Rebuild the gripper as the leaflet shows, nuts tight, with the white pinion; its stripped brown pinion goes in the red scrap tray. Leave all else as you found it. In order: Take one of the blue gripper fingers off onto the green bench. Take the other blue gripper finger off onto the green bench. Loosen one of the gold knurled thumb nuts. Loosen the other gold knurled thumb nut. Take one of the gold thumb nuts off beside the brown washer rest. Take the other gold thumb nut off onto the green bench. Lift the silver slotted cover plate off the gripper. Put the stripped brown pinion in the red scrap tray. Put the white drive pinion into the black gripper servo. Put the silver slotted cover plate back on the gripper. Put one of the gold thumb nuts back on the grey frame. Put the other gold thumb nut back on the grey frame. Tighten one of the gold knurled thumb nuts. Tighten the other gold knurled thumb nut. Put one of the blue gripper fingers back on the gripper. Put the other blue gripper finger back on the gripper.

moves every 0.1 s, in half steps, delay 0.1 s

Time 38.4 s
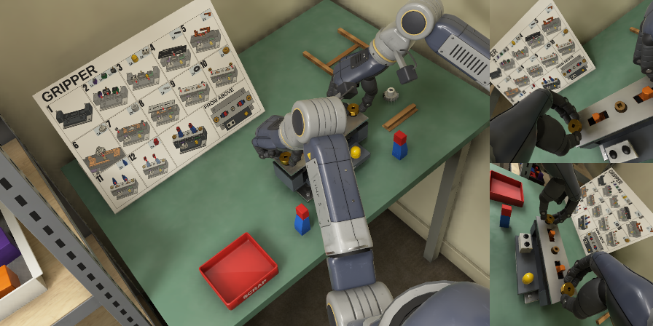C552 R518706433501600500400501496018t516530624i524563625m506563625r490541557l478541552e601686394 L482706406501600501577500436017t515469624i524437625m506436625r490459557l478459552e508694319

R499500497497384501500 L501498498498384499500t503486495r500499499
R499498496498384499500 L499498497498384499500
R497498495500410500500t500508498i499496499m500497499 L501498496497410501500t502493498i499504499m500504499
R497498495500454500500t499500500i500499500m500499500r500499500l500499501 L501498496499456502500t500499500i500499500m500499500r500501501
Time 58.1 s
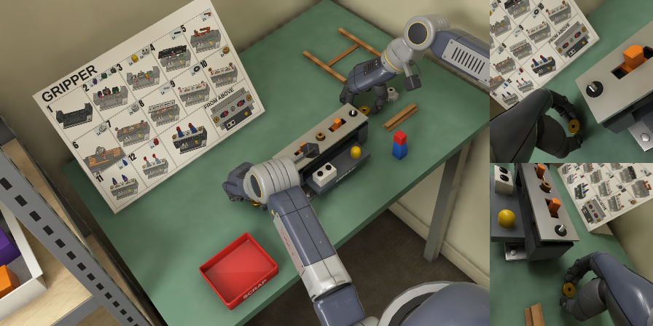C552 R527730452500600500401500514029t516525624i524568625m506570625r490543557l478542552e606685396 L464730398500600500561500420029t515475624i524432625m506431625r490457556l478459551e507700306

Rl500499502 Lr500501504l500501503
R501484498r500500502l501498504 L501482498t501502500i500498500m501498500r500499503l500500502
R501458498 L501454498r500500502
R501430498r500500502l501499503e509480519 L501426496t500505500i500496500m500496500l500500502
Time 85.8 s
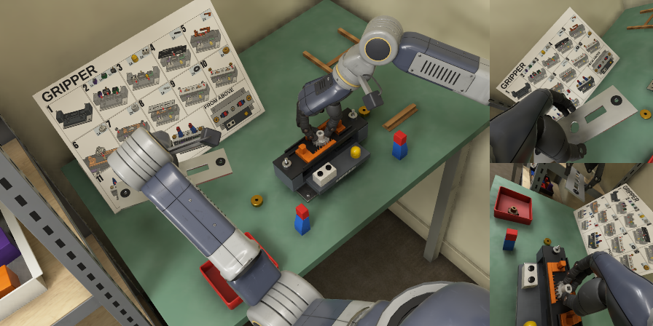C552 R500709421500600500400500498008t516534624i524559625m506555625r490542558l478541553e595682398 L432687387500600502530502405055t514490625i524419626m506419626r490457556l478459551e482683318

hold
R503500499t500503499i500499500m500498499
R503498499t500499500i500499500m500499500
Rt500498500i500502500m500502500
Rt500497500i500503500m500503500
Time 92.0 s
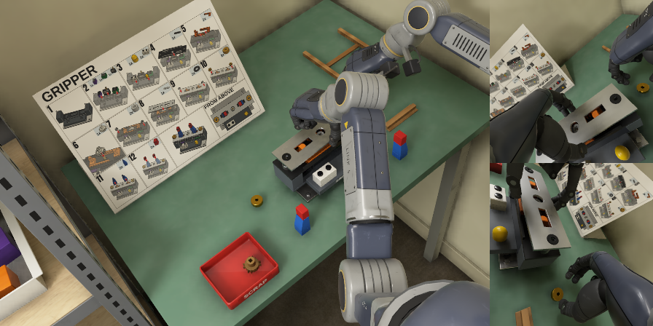C552 R526721453500600500401500514036t515522624i524572625m506573625r491541566l478539560e606682399 L500706420497600502561504421055t516490625i524419626m506419625r490457556l478459551e512689327

hold
Lt500488499
L499502496
hold
L501504498
L499504497
hold
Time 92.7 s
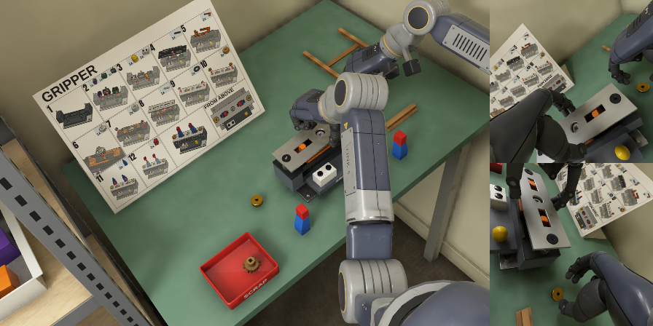C552 R526721453500600500401500514036t515522624i524572625m506573625r491541566l478539560e606682399 L500707420497600502561503421055t515490625i524419626m506419626r490457556l478459551e512689327

L499496496
L500496494
hold
L501498496
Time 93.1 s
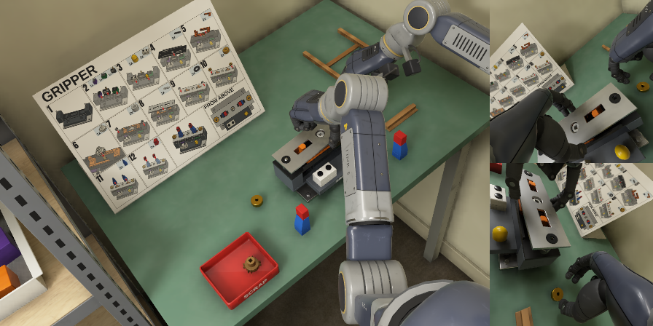C552 R526721453500600500401500514036t515522624i524572625m506573625r491541566l478539560e606682399 L500707420497600502561504421055t515490625i524419626m506419626r490457556l478459551e512689326

hold
L503498499
L501498498
L499496497
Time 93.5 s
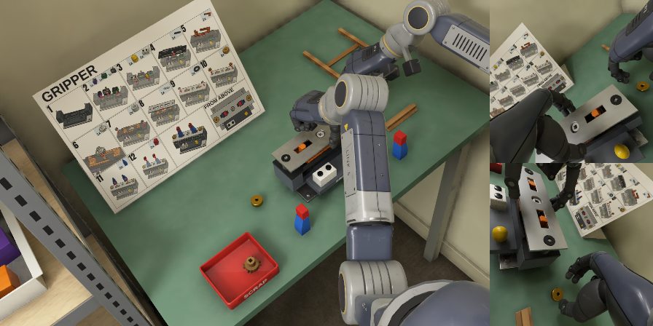C552 R526721453500600500401500514036t515522624i524572625m506573625r491541566l478539560e606682399 L500707420497600502561503421055t515490625i524419626m506419626r490457556l478459551e512689326

hold
hold
L499498497
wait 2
L499504497
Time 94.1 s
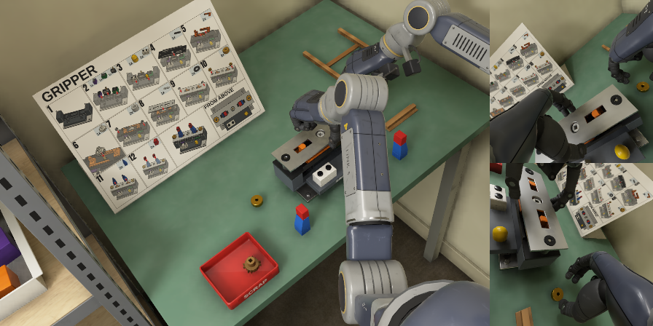C552 R526721453500600500401500514036t515522624i524572625m506573625r491541566l478539560e606682399 L500707420497600502561504421055t515490625i524419626m506419626r490457556l478459551e512689326

L499508497500502500500t500488499
L501512498
L501512498
L501508498
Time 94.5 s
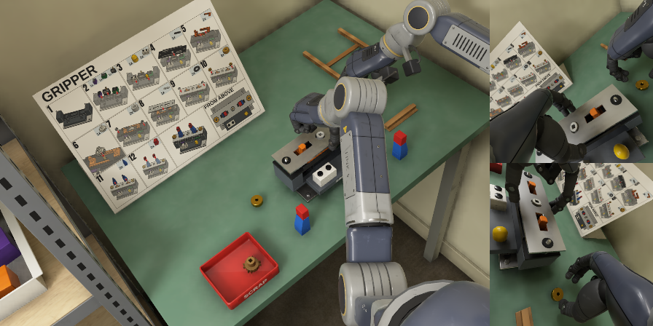C552 R526721453500600500401500514036t515522624i524572625m506573625r491541566l478539560e606682399 L500709420497600502560503420055t514490624i523419626m506419625r490457556l478459551e512690326

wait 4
L501504496
L503504499
L501504498
L499504497
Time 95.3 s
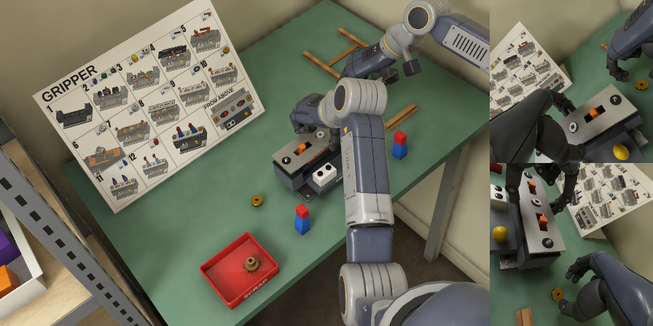C552 R526721453500600500401500514036t515522624i524572625m506573625r491541566l478539560e606682399 L500709421497600502560504420055t514490624i523420626m506419625r490457556l478459551e512690326

hold
L499504496
L500504494
L502504494
L503504497
hold
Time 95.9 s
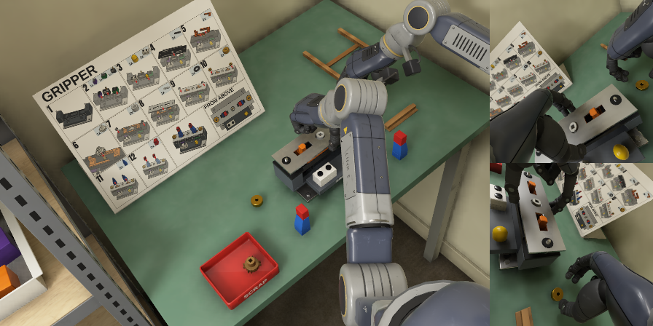C552 R526721453500600500401500514036t515522624i524572625m506573625r491541566l478539560e606682399 L500709420497600502560504420055t514490624i523420626m506419625r490457556l478459551e512690325

L501504496
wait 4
L501504498
L499504497
L501504496
L502504494
L501504496
L501504498
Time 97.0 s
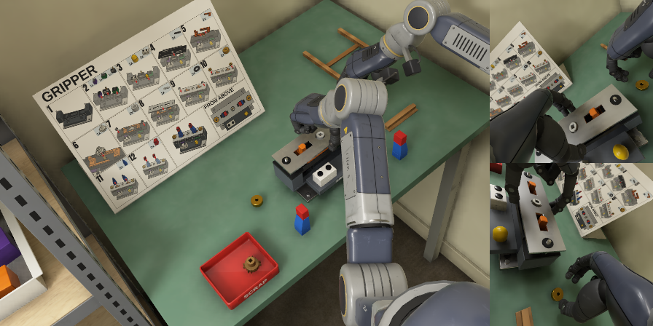C552 R526721453500600500401500514036t515522624i524572625m506573625r491541566l478539560e606682399 L500709420497600502560504420055t514490624i523419626m506419625r490457556l478459551e512690326

L501504496
L502504494
L499504496
L499504497t502487499m500505499
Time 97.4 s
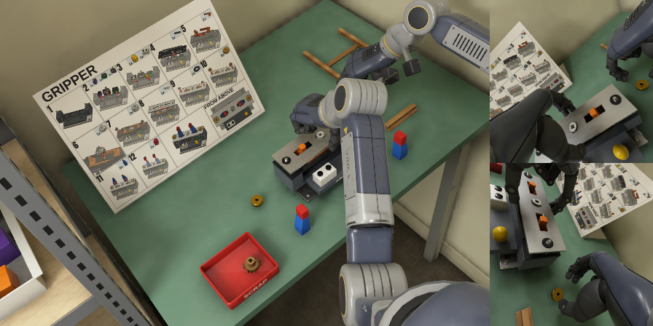C552 R526721453500600500401500514036t515522624i524572625m506573625r491541566l478539560e606682399 L500710420497600502560503420055t514490624i523419626m506419625r490457556l478459551e512690325

L501498498
L504498495
L503498497
L499498497
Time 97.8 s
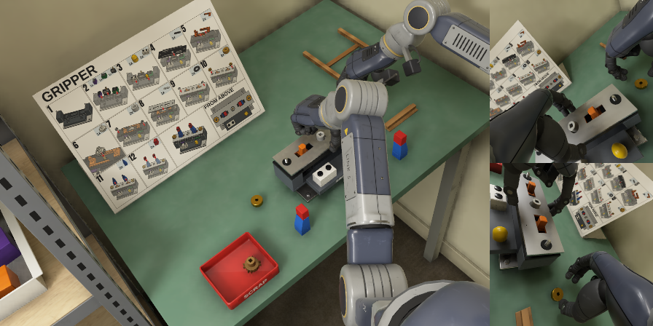C552 R526721453500600500401500514036t515522624i524572625m506573625r491541566l478539560e606682399 L500710420497600502560503420055t515490624i523419626m506419625r490457556l478459551e512690325

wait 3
Lt500494500i500503500m500503500
L501500498t499500500i500501500m500501500
Lt500502500i500498500m500498500
Lt500503500i500497500m500497500
Lt500503500i500496500m500496500
Lt500507500i500492500m500492500r500501502l500501501
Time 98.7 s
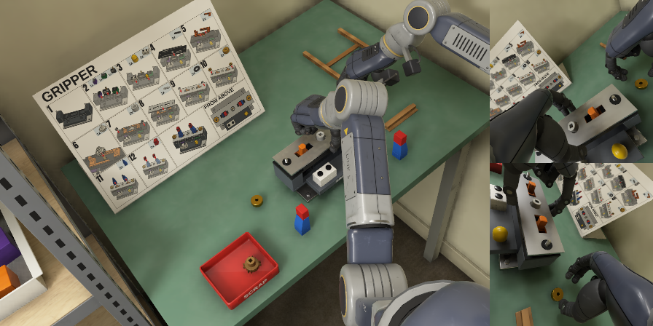C552 R526721453500600500401500514036t515522624i524572625m506573625r491541566l478539560e606682399 L500710420497600502560503420060t515492624i524417626m506417626r490457556l478459551e512690325

Lt500505500m500493500r500500504l500501504
Lr500502506l500501503
Li500498499r500501503l501501505
Lr500500502l501501504
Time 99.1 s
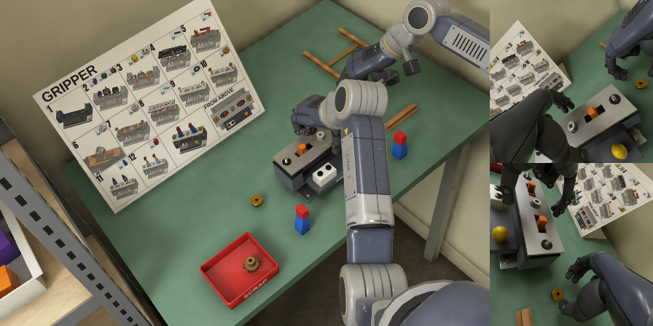C552 R526721453500600500401500514036t515522624i524572625m506573625r491541566l478539560e606682399 L500710420497600502560503420073t514498624i524410626m506410626r490458560l478460554e512690325

L499498497r500500502l501501504
L499496497l500500502
Lr500500502l500500502
Lr500500502l500500501
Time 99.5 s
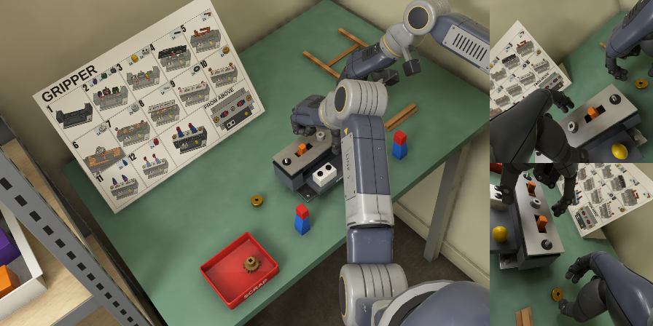C552 R526721453500600500401500514036t515522624i524572625m506573625r491541566l478539560e606682399 L500710420497600502560503420074t514498624i524409625m506409626r490459563l479461559e512690325

hold
Lr500501501
Lr500501501
hold
L501486498
L499462497
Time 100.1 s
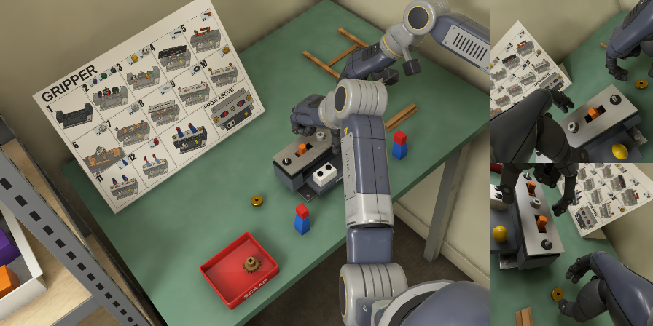C552 R526721453500600500401500514036t515522624i524572625m506573625r491541566l478539560e606682399 L500710420497600502560503420074t514498624i524409625m506409626r490460566l479461560e512690325

L483452488t501498500i500502500m500501499
L455462471t501493500i500504500m500503499r500500499l500500499
L432476457499500497500t500495500i500506500m500505500r500500501l501500500
L417490451t500495500i500506500m500505500
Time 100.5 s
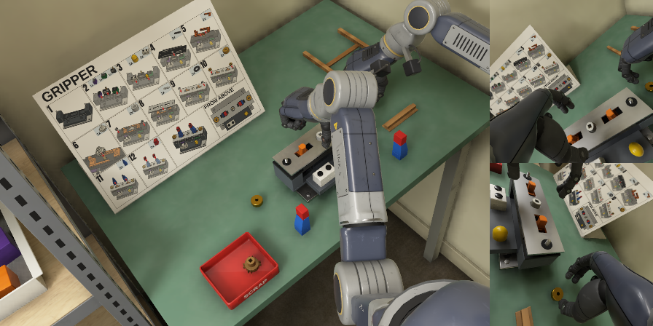C552 R526721453500600500401500514036t515522624i524572625m506573625r491541566l478539560e606682399 L493701417497600502560503420068t515494624i524412625m506411625r490460565l479461559e511689326

L414498448499500497500t500495500i500506500m500511500r500500501
L416498446499500497500i500506500m500505500
L418506447499500497500t500489500i500511500m500511500
L421518450499500497500t500489500i500505500m500505500
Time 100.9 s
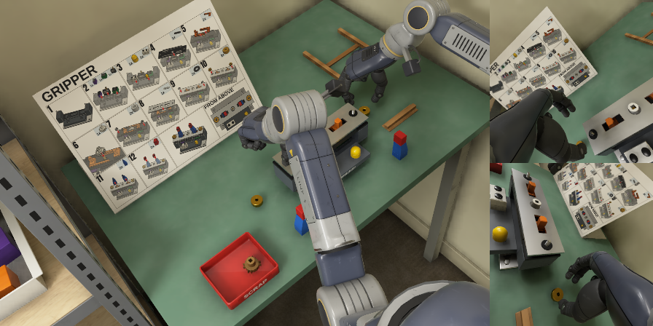C552 R526721453500600500401500514036t515522624i524572625m506573625r491541566l478539560e606682399 L475700406499600501560501420054t515489624i524419625m506420625r490460566l479461560e505692321

L439542462t500495500i500505500m500505500
L466572481t500497500i500503500m500503500
L488584492i500501500m500501500
L497570495t500494499i500503499m500503499r500500498l500500498
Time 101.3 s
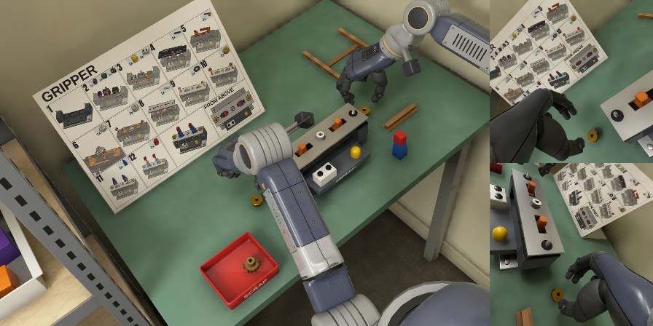C552 R526721453500600500401500514036t515522624i524572625m506573625r491541566l478539560e606682399 L463713399500600500560500420039t515481624i524426625m506427625r490460566l479461560e503696313

L501546496t500499500i500501500m500501500r500500499l499500500
L501520496t500495499i500503500m500503500r500500499l500500499
Lt500499500i500499500m500500501r500500501l500500501
Lt500501500i500500501
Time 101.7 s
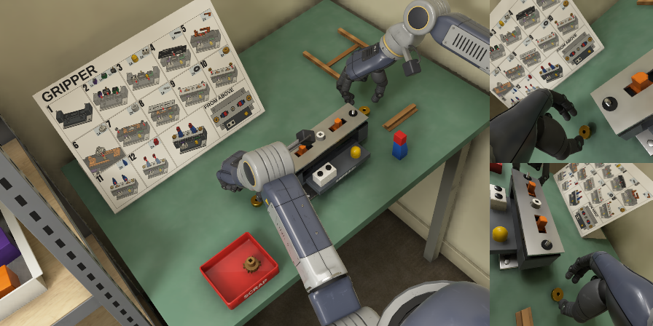C552 R526721453500600500401500514036t515522624i524572625m506573625r491541566l478539560e606682399 L463721399500600500560500420033t515477624i524428625m506429625r490460565l479461559e505698309

Li500499500
R503508497t500503500i500499500m500498500 L503508497t500499500m500501500
R506526495t500507499i499497500m500496499r500500498l501500498 L506524495t500494499i500503499m500504499r500500498l500500498
R506534495t500502500i500499500m500499500r499500500l501500500 L506530494t500499500i500501500m500501500r499500500l501500500
R504528495t500499500i500499500m500499500 L504526493t500496499i500503500m500503499r500500499l500500499
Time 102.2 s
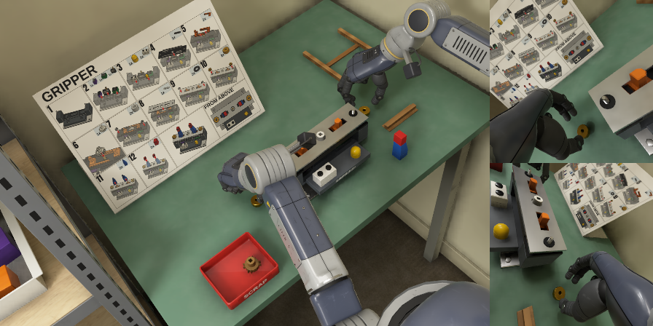C552 R526724453500600500401500514032t515524624i524571625m506571625r491541566l478539559e606683398 L464724399500600500560500420032t515476624i524428625m506430625r490460566l479461559e506698308

R504520495r500500501l500500501 L504520495t500503501i500501501m500499501r500500501l500500501
R501518496 L503516497498500499500t500502501m500499500
R501512498t500504500i500495500m500495500 L501512498t500498501i500504500m500504500
R501504498 Li500506500m500505500
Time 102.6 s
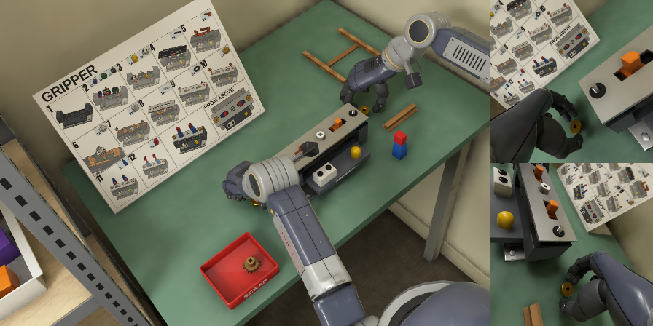C552 R527730452500600500401500514031t515523624i524570625m506570625r490540566l479539560e606684396 L465729398500600500560500420031t515476624i524430626m506430625r490460566l479461559e507699307

R501500498i500495500m500495500 L499502497t500495500i500506500
Rt500504500i500495500m500495500 Lt500495500i500505500m500505500
Ri500495500m500495500 Lt500495500i500506500m500505500
Rt500499500i500497500m500499500 Lt500501500i500501500m500505500
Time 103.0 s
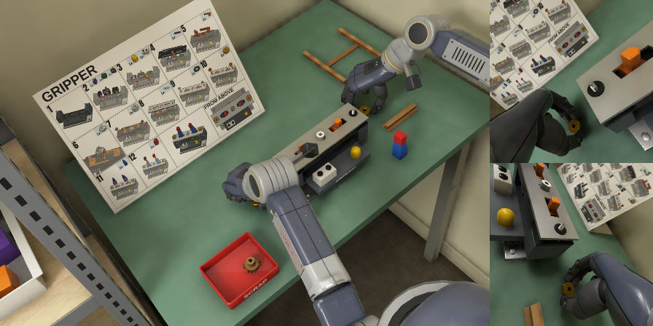C552 R527730452500600500401500514022t515528624i524565625m506565625r490541566l479539560e606685396 L464730398500600499560499420021t515472625i524436626m506436625r490460566l479461559e507699307

Rt500504499m500499499 Lt500496499i499503499m500501499
Rt501509498i499498499m500497498r500500497l500500498 Lt500491497i499504498m500502498r500500497l500500498
Rt501510498l501500497 Lt500491498i500503499m500500499l501500497
Rt501510498i499496499m500495499 Li500504499m500503499r500500497
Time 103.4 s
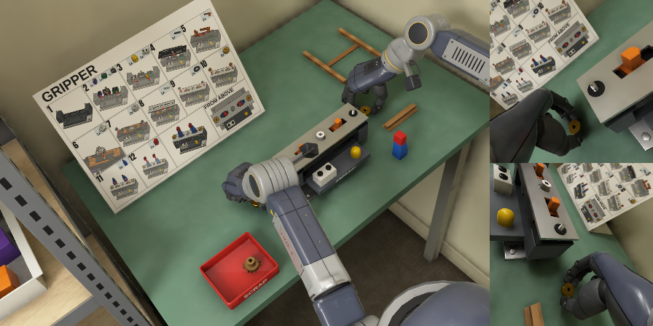C552 R527730452500600500401500514020t515528624i524563626m506563625r490541565l479539559e606685396 L464730398500600499560499420019t515472625i524437626m506437625r490460565l479461559e507699307

R501492498i499495499r500500497l501501497 L501492498r500500497l501499498
R501482496t500508498 L501480498i499505499r500500497l500500498
R501474498r500500497l500500498 L501472498
R501470498r500500497l500500498 L501470498t501492498r500499498l500500498
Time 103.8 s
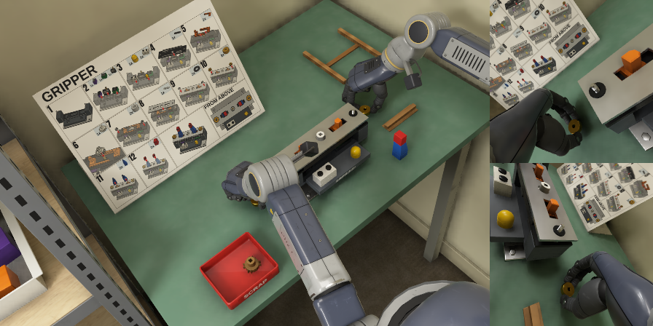C552 R527729452500600500401500514019t516529624i524563626m506563626r490540561l479540555e606684396 L464728398500600499560499420019t515471624i524437626m506437625r490460561l479460556e506699307

R501476498 L501476498
Rr500501497l500501498 Lr500499498
Lr499499498l500499499
Ll500499499
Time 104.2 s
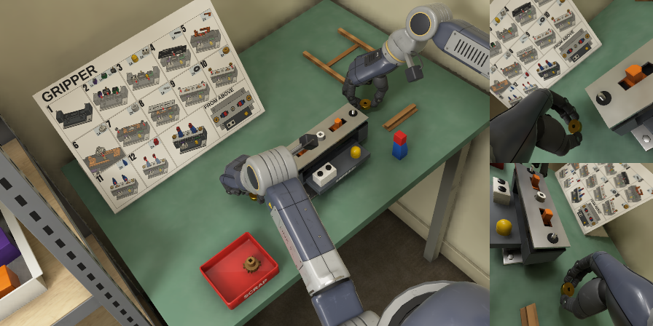C552 R527724453500600500401500514019t516529624i523563626m506563626r491541559l479540553e606684397 L464724398500600499560499420019t515471624i524437626m506437625r490459559l479460554e506699308

Rr499501499l500501499 Ll500499499
R499482496 L501484498t502491498r500499499
R499456497 L501458498i499505498m500504498
R501430498502490501500r500501499l500501499e502472528 L501430498502488501500l500500499
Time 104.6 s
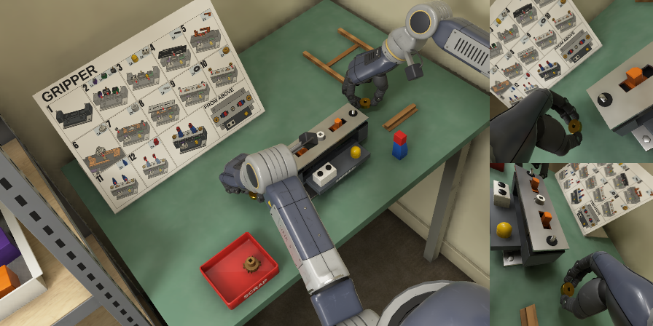C552 R527722452500600500401500514019t516529624i523563626m506563626r490542557l478541552e606683397 L464721398500600499560499420019t515471624i524437626m506437625r490458558l478459553e506698308

R501408496500472500500e497452543 L501410496502470501500t501491498
R499410491500460500500 L506410500500458500500i499506499r500499499l500499499
R493426483500454500500 L515428505500452500500
R487452469498444499500 L526454510500444500500t500490498
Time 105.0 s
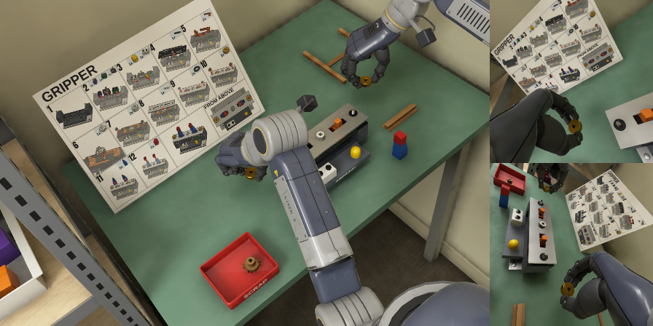C552 R527704451500600501400500491019t516529624i523563626m506563626r490543556l478542551e606675405 L465703399500600501578500437018t516471624i524437626m506437625r490457557l478458552e504695316

R480474456498432499500 L535476515498432499500r500500499e512464556
R476488449500426500500 L543488518498424499500
R474496443500424500500 L548494521500422500500
R477500447500430500500 L546498519500428500500
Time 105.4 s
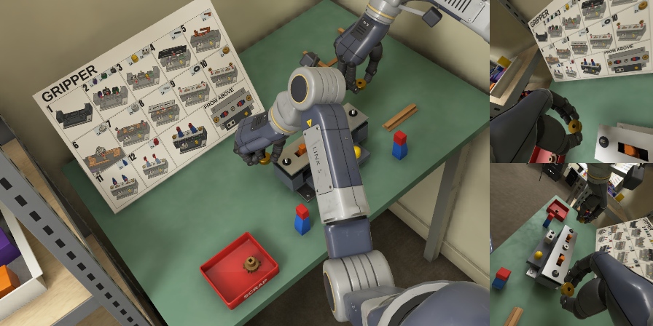C552 R522699442500600500419500442019t516529624i523563626m506563626r490543556l478542551e597666410 L474699402500600500599500485018t515471625i524437626m506437625r490457556l478458551e508687328

R482500457500442500500 L538500514500436500500
R489508469500462500500 L527508508500454500500
R493524481500484500500 L518520504
R497526491 L508522501
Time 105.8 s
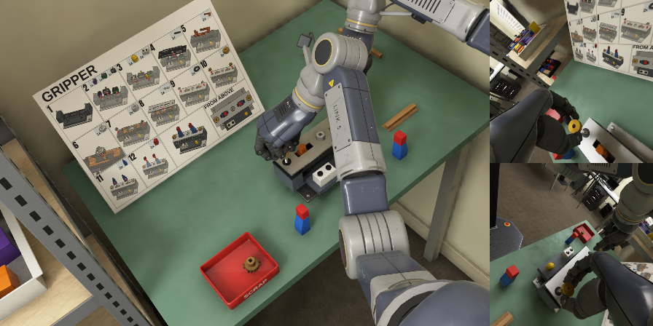C552 R518701434500600500446500416019t516529624i523563626m506563626r490543556l478542551e587661411 L481700406500600500597500526018t515471625i524437626m506437625r490457556l478458551e514677339

L503512499
hold
R501498496
Rt499508498
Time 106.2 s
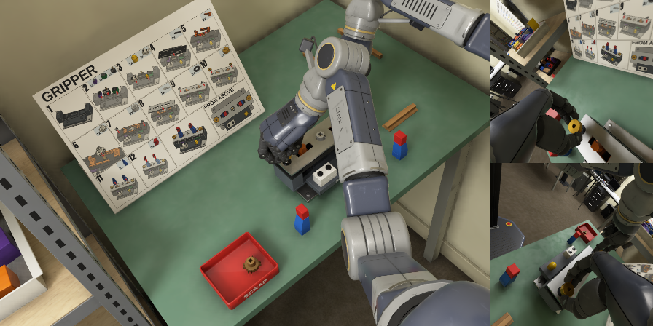C552 R518703434500600500446500416019t516529624i523563626m506563626r490543556l478542551e586663410 L482703406500600500597500526018t515471625i524437626m506437625r490457556l478458551e515677339

hold
R499500496 L499500496
R497504495 L501504496500498500500
R497508495 L501510498
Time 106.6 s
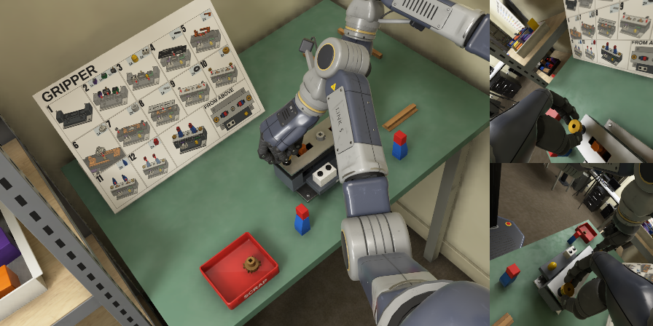C552 R518704434500600500446500416019t515529624i523563626m506563626r490543556l478542551e587663410 L482703406500600500597500526018t515471625i524437626m506437625r490457556l478458551e515678339

R499514496 L501514498
R501514496 L499512496
hold
hold
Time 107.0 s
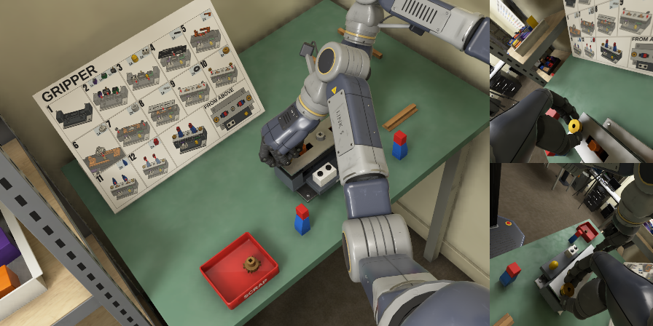C552 R518706433500600500446500416019t515528624i523562626m506562625r490543556l478542551e586664409 L482705406500600500596500527018t515471625i524437626m506437625r490457556l478458551e515678338

R499504497501550498500t500511497m500496498e544532493 L499502497500550500500t502488497i499507498m500504499
R501502498501598498500t500517495i499493498m499493497 L499502497500598500500t502483495i498510497m500507498
R501502496500614500500i499492497 L499500496500614500500t502481494
R499502497500616500500t502517495 L499500497500616500500
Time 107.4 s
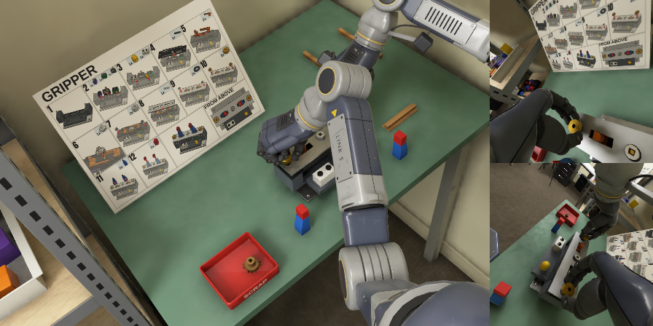C552 R518706433501600500414501450018t514529624i524562626m506562625r490543556l478542551e596671407 L482705406500600500598500480017t516470625i524438626m506438625r490457556l478458551e513686331

R499500497501616503500m500492497 L499500497502614501500t501482494i498510496
R501500496501614503500 L499500497502612501500
R501500496500612500500 L499500497500612500500
R499500497500610500500 L499500497500612500500
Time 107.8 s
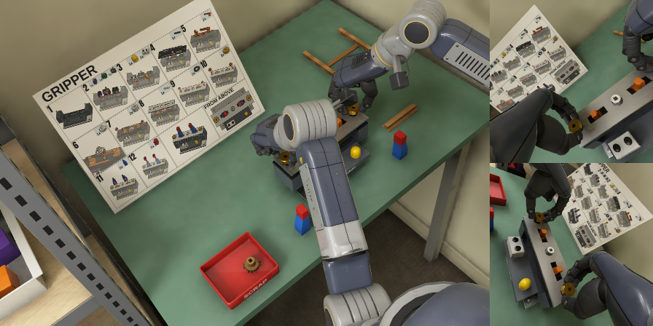C552 R518706433500600500406500534018t513530624i524562625m506563625r490543556l478542551e605686395 L482706406500600499548499412017t517470624i524437626m506438625r490457556l478458551e507694318

R499498496500612500500e464514480 L499500497503612499500
R501498496500616500500 L499500497503614499500
R499498496502618501500 L501500498501616498500
R499498496503616499500t504516496e413478508 L501500498501616498500t500483495
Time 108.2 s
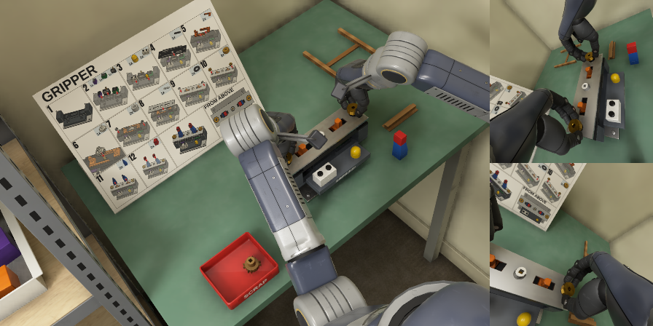C552 R518706433500600499464501593018t514530624i524563625m506563625r490543556l478542551e598689390 L482706406499600499464499407017t517470624i524437625m506438625r490457556l478458551e497691319

R501498498501612498500 L501498498501612498500
R501496498500606500500 L501498498501604498500
R499496496502580501500t501508498i499496499m500496498 L501498496503578499500t500491498i499505499m500504499
R499498496503540499500t499500500i500501500m500501500 L501498496502538501500t501500500i500501500m500501500
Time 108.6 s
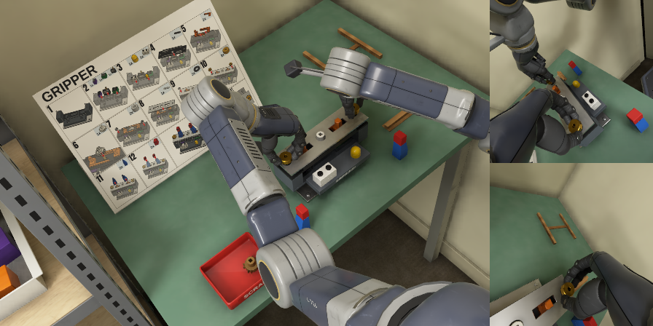C552 R518706433500600500543500590018t515530624i524563625m506563625r490543556l478542551e579684391 L482705406500600500408500462017t516470624i524437625m506438625r490457556l478458551e486674331

R501496496500512500500t499499500i500501500m500502500 Lt500501500i500498500m500499500
Rt500497500i500502500m500503500 L501498496500500500500t500503500i500497500m500497500
R501498498500476500500t500496500i500503500m500503500 L501498496500476500500t500503500i500496500m500496500
R501498498500436500500t500495500i500505500m500505500r500499502l500499501e554518509 L501500498500436500500t500505500i500495500m500493500r500501502l500501501
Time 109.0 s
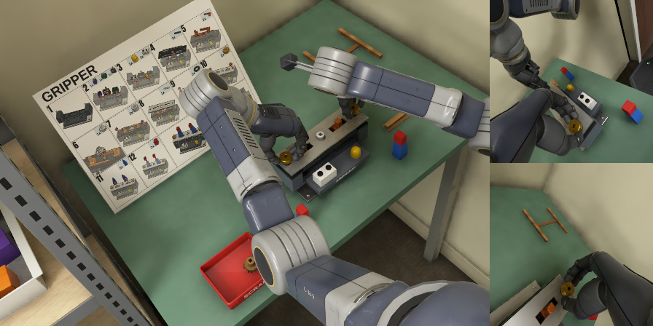C552 R518706433500600500550500587023t514528624i524565625m506566626r490543556l478542551e575682390 L482705406500600500405500469023t517473625i524434626m506435626r490457556l478458551e485670334

R503498497500410500500t501497500r500497503l501498505 L501500498500410500500t499504500r500500504l501503503
R503500497500396500500t501498500r500498506l500499503 L501498498500396500500m500497500r500501503l500501503
R503500499500388500500r500499504l501499506 L503498499500388500500r500502506l501501505
R503498499500386500500r500500503l500499504e578514499 L503498499500386500500t499500500l501501504
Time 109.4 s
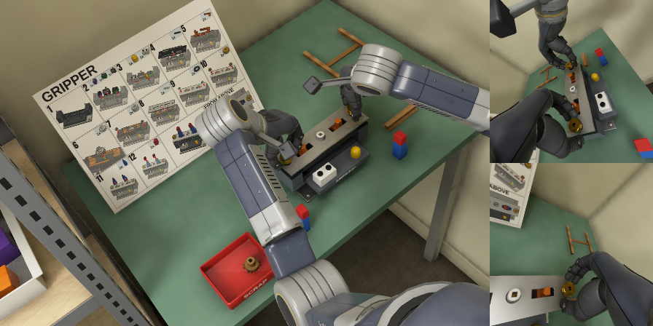C552 R518706433501600499481501598031t514524624i524570626m506570626r490540561l478540554e590688391 L482706406500600500449500414032t516477625i524430626m506429626r490458560l478460554e491685323

R501498498499386502500r500500502 L501498498500386500500r500500503l501501504
R500500500499388502500r500500502l500499502 L501500498500388500500r500500502
R501498503499390502500i499500500r500500502 L502500501499390502500r500500502l500500502
R502498501499390502500r500500502 L502498501499390502500
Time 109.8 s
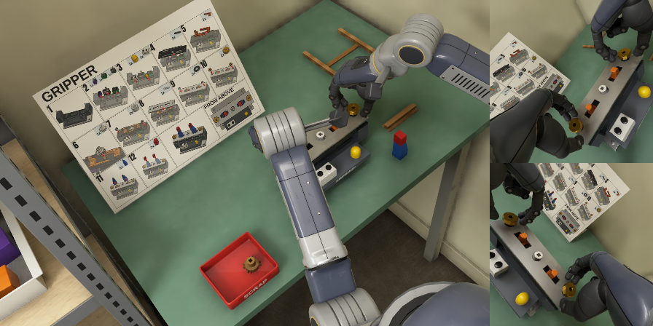C552 R518706433501600500413501549032t515524624i524570626m506571626r490540563l478539559e604689392 L482706406501600500532499405032t515477625i524430626m506430626r490459564l479461559e502694316

R500498500499390502500r500500502 L502498501499390502500
R500498500497388501500 L500500500499388502500r500500501
R500496500498386499500t500503500i500496500m500496500 L500500500499386502500t500495500i500505500m500504500
R501496498500386500500t500505500i500495500m500494500 L501498498498384499500t500494500i500506500m500506500
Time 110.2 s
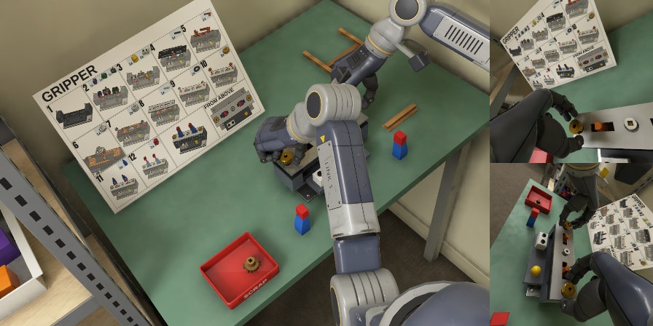C552 R518706433501600500406501466031t515524624i523570626m506571626r490540566l478539559e603679402 L482706406501600501593500462032t515477625i524430626m506430626r490460566l479461560e509691323

R499496497499390502500i500495500 L501496496498390499500t500494500i500506500
R497494495497430501500t500504500i500494500m500494500 L503496497497430501500t500499500i500506500m500506500
R497494495500476500500t500504500i500494500m500494500 L501496496497474501500i500506500m500506500
R501498496502496501500t501500500i500494500m500494500 Li500507499m500506499
